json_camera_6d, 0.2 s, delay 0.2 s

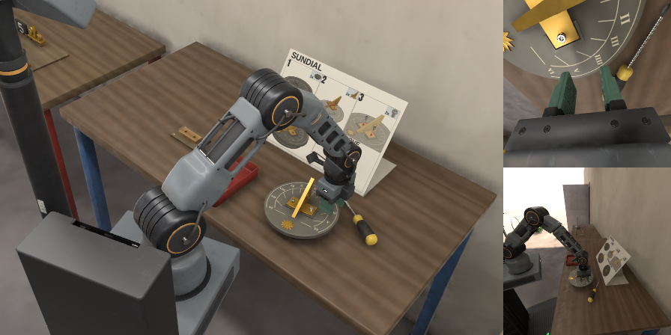R 216 98 1466, -3 73 68, 70 -47 54, 36. Base. Camera 1982, 3 -74 -67
{"arm": {"position": [0.216, 0.098, 1.466], "rotation": [-0.715, -0.490, 0.498, 0.699, -0.470, 0.539], "gripper": 0.036}, "base": [0.000, 0.000, 0.000]}

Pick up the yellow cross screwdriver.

{"arm": {"position": [0.303, 0.141, 1.461], "rotation": [-0.369, -0.633, 0.680, 0.929, -0.227, 0.293], "gripper": 0.056}, "base": [0.000, 0.000, 0.000]}
